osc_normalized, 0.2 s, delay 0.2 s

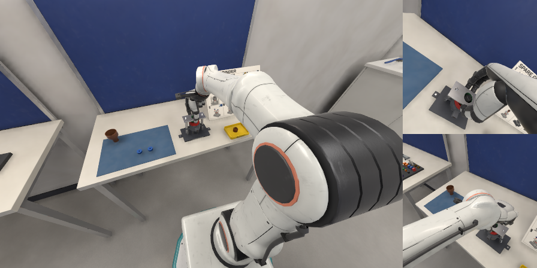R 601 31 130, 0 0 -100, 99 10 0, 48, tips 22 31 177, 34 101 178, 9 101 178, -15 61 79, -31 60 72. Camera 19 136 592, 68 -17 -72, -25 -97 0

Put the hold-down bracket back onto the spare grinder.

[-0.003, -0.002, -0.004, 0.000, 0.000, 0.000, 0.16, 0.000, -0.028, 0.001, 0.001, 0.029, 0.000, 0.001, 0.026, 0.001, 0.000, 0.000, 0.000, -0.002, -0.003, 0.006]
